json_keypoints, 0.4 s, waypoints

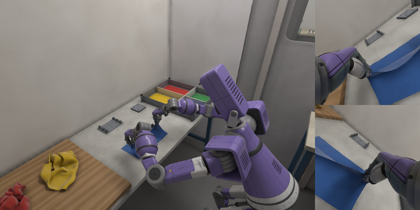R 665 -65 888, 11 1 -99, 99 11 11, 0, tips 16 39 125, 21 49 125, 5 48 126, -13 47 122. L 657 203 893, 11 0 -99, -99 1 -11, 0, tips 14 -39 125, 19 -49 125, 4 -49 127, -13 -47 122. Base. Camera -66 855 1760, 52 -67 -52, -80 -60 -2
{"right": {"points": [651.4, -66.2, 1007.4, 654.6, -65.8, 887.0, 674.4, -63.5, 889.2], "thumb": [15.5, 38.5, 124.8], "index": [20.6, 49.3, 125.3], "middle": [4.6, 47.6, 125.9], "ring": [-12.8, 47.1, 121.7]}, "left": {"points": [644.4, 203.9, 1012.4, 647.6, 203.4, 892.0, 667.4, 203.3, 894.2], "thumb": [14.1, -39.1, 124.9], "index": [19.5, -48.8, 125.0], "middle": [4.2, -49.5, 126.9], "ring": [-12.6, -46.8, 121.9]}, "base": [0.0, 0.0, 0.000]}

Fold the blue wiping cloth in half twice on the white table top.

{"right": {"points": [692.5, -63.0, 983.4, 682.9, -63.7, 863.3, 702.8, -61.9, 863.4], "thumb": [16.4, 55.4, 118.6], "index": [19.7, 39.5, 121.7], "middle": [4.9, 42.1, 123.1], "ring": [-12.8, 47.6, 121.7]}, "left": {"points": [687.7, 204.3, 986.3, 677.8, 204.5, 866.3, 697.9, 204.5, 866.3], "thumb": [16.2, -56.6, 118.6], "index": [19.4, -38.4, 121.4], "middle": [4.9, -43.8, 122.7]}, "base": [0.3, 0.0, 0.000]}
